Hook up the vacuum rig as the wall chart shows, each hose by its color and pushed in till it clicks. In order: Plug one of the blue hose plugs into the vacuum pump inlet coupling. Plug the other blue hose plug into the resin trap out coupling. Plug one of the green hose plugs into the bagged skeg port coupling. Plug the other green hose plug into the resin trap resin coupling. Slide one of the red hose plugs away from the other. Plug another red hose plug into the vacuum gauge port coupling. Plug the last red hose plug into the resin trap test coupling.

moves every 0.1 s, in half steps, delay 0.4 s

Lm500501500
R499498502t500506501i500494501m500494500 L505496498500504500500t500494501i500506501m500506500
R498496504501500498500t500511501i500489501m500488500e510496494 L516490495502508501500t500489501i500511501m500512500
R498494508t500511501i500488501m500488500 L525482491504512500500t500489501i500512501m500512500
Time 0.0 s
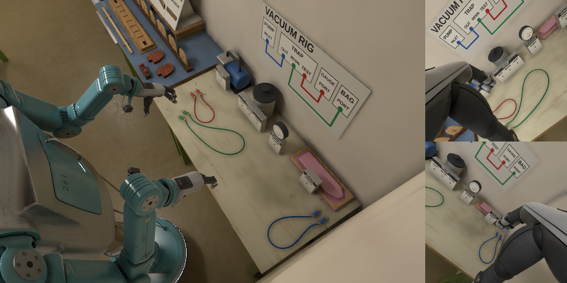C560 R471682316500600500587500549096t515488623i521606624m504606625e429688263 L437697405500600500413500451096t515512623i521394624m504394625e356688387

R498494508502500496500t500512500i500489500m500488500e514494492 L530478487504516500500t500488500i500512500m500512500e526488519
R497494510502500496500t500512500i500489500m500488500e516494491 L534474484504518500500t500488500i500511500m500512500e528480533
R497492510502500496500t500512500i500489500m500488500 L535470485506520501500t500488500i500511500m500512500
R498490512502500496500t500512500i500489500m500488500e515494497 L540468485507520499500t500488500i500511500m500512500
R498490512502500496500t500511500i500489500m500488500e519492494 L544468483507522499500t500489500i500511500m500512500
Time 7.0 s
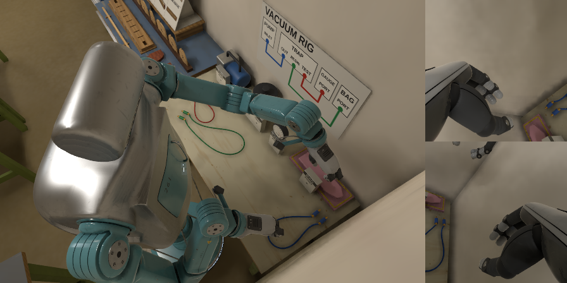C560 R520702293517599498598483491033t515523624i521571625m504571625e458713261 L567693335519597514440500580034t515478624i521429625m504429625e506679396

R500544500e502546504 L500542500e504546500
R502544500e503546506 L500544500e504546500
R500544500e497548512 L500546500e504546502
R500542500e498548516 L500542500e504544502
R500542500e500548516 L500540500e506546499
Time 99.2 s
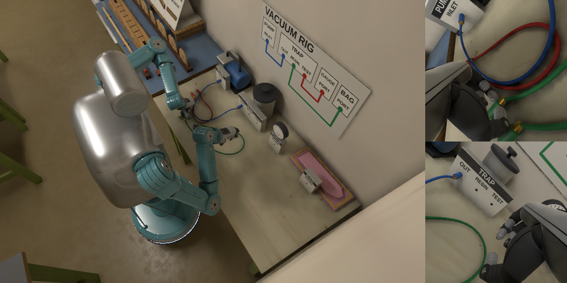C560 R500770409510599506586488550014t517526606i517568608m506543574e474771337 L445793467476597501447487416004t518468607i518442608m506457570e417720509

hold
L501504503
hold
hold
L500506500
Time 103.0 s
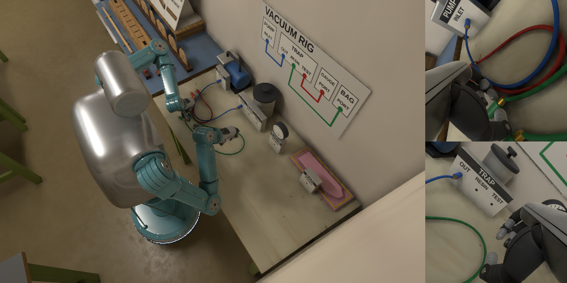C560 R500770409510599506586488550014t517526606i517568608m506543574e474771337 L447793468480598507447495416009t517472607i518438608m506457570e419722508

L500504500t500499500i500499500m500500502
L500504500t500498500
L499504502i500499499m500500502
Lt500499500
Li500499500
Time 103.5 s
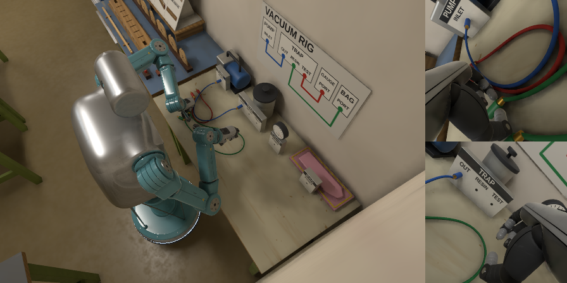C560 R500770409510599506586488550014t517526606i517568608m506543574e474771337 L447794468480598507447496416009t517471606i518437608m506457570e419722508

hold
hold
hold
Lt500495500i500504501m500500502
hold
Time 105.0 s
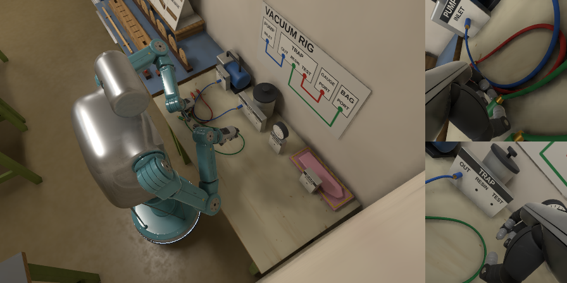C560 R500770409510599506586488550014t517526606i517568608m506543574e474771337 L447794469481598508447496415003t518467606i518439608m506457571e419722508

hold
Li500504499m500499498
hold
L501500498
L500496500
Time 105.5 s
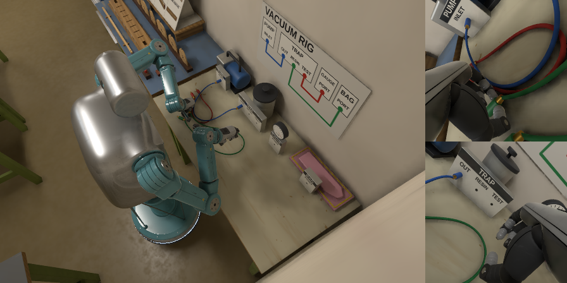C560 R500770409510599506586488550014t517526606i517568608m506543574e474771337 L447794469481598508447496415003t518467606i519440607m507457566e418722508

L500490500
L500486500e504484500
L500484500e509476500
L500482500
L500480500e509474500
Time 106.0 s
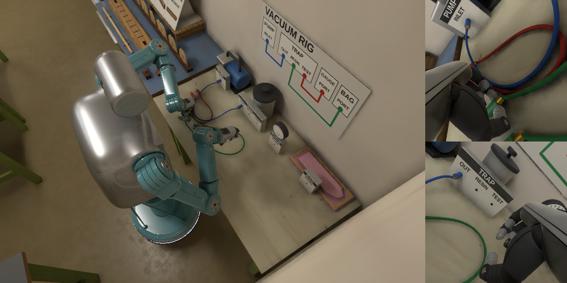C560 R500770409510599506586488550014t517526606i517568608m506543574e474771337 L447793469480598508447496415004t518467606i518440608m507456565e419722508

L500480500
L500480500e508472497
L500482500e508470497
L500486500
hold
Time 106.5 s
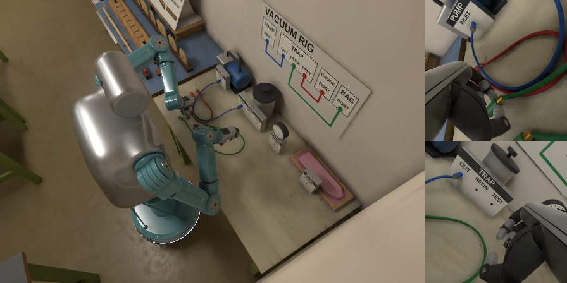C560 R500770409510599506586488550014t517526606i517568608m506543574e474771337 L447789469481598508447496416004t518467606i518440608m507456565e420717508

hold
hold
L508494497500504500500t500495498i501506497m500500499
L514490496501510498500t500494498
L518488496503512499500i501506497m500499498
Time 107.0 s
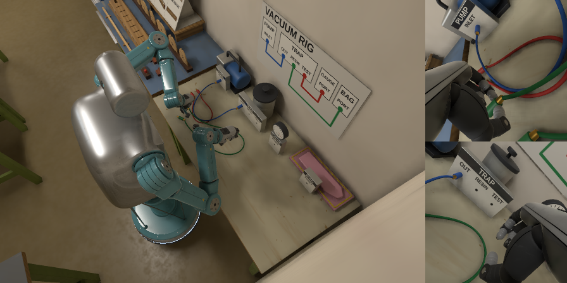C560 R500770409510599506586488550014t517526606i517568608m506543574e474771337 L446785469480598508447496416004t518467606i518440608m507456565e421711508

L520488497503514499500
L524488497501516498500t501493497
L525486495501518498500e506478497
L528484494501518498500
L528484494503520499500
L529486493501522498500
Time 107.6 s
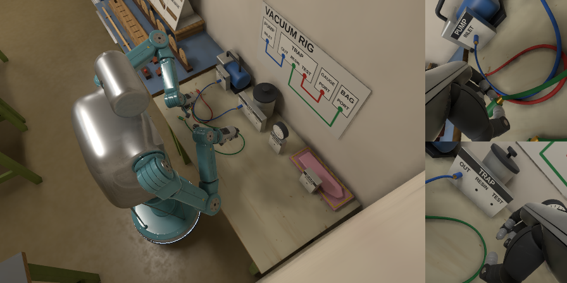C560 R500770409510599506586488550014t517526606i517568608m506543574e474771337 L450783468482598511440497420004t518467606i518441608m507455563e423709507

L529488493501522498500
L529490493501522498500
L530492491501524498500
L530494491500526500500
L527496492500526500500e498484499
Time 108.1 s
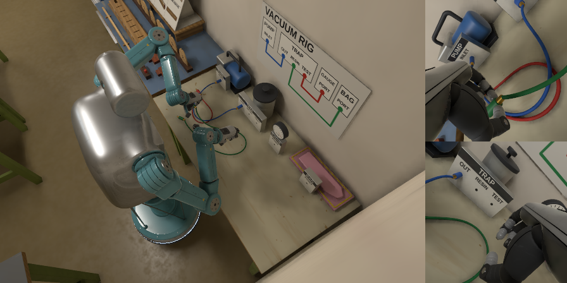C560 R500770409510599506586488550014t517526606i517568608m506543574e474771337 L458779467485598515427499432003t518466606i518441608m507455563e424704506

L527496492500526500500
L529494488500526500500
L530496486498528499500
L530496486498528499500
L527496487500528500500
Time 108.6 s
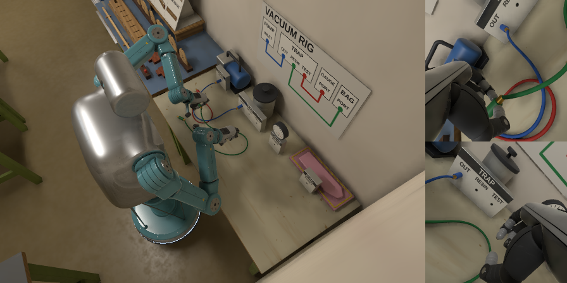C560 R500770409510599506586488550014t517526606i517568608m506543574e474771337 L465777465489598518413500450003t518466606i518441608m507455563e424701506

L527496487501528498500
L527498487498528499500e498488499
L529498488498528499500
L526498489500528500500
L523498487500528500500
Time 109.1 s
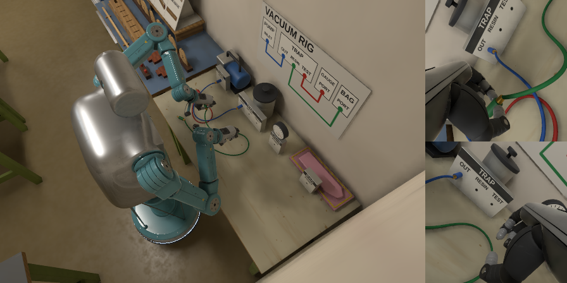C560 R500770409510599506586488550014t517526606i517568608m506543574e474771337 L473776461494598520404500474003t518466606i518441608m507455563e424698506

L522498489498526499500
L522498489498526499500
L521500491500526500500
L521500491500526500500
L518500491500526500500
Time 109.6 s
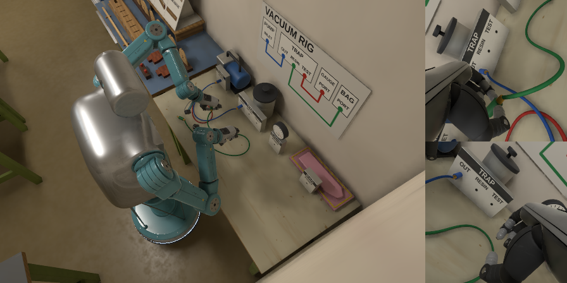C560 R500770409510599506586488550014t517526606i517568608m506543574e474770337 L481776458500598521400500499003t518466606i518441608m507455563e424696506

L516500491498524499500e502488496
L516500491498524499500
L516500491500524500500
L515500492500522500500
L513502493500520500500
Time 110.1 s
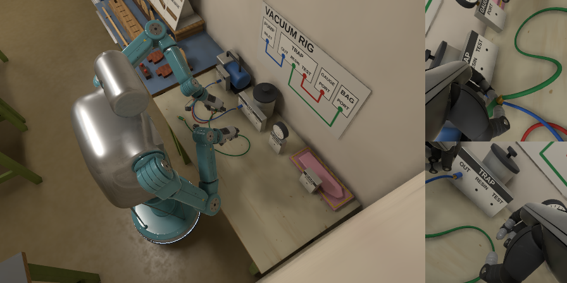C560 R500770409510599506586488550014t517526606i517568608m506543574e474770337 L486776455505598521403500523003t518466606i518441608m507455563e423695506

L513502493500518500500
L510502494500518500500
L510500494500516500500
L507500495500514500500
L507500495500514500500
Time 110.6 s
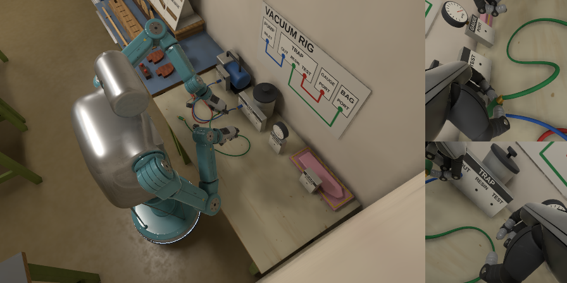C560 R500770409510599506586488550014t517526606i517568608m506543574e474771337 L490776453509598519410500543003t518466606i518441608m507455563e424692504

L506502497498512499500
hold
L501500498500502500500
hold
L500498500
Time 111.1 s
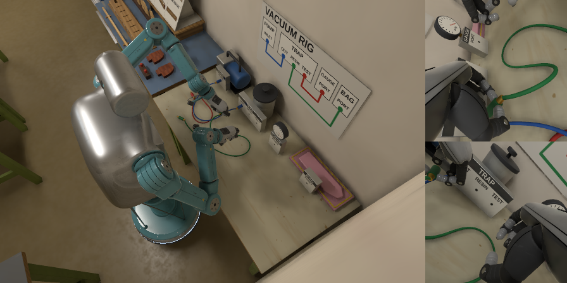C560 R500770409510599506586488550014t517526606i517568608m506543574e474771337 L493776451512598518417500556003t518466606i518441608m507455563e426690503

B500499499
B502493492
B504482479
B507468465
B509456452
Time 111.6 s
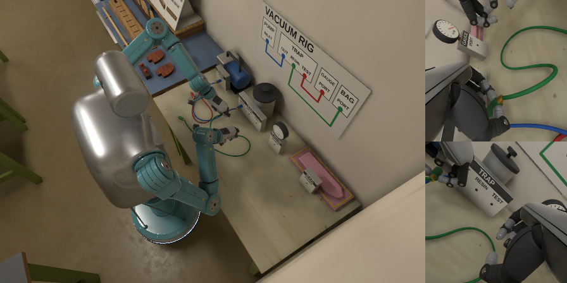C560 R500770409510599506586488550014t517526606i517568608m506543574e474771337 L494776451512598517419500558003t518466606i518441608m507455563e426690502

B511448443
B511443437
B511441435
B511442437
B510447442
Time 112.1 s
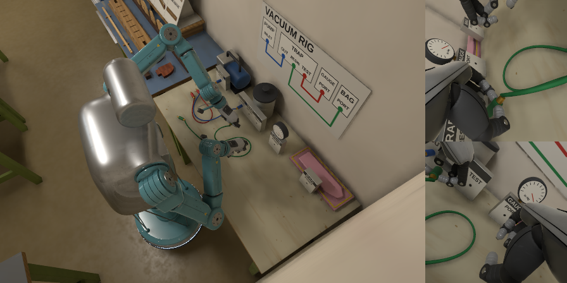C560 R510770388511599505590488541014t517526606i517568608m506543574e477771319 L508776431514598515425500566003t518466606i518441608m507455563e446690488

L500500502 B509455450
B507466461
B505478474
B502491489
hold
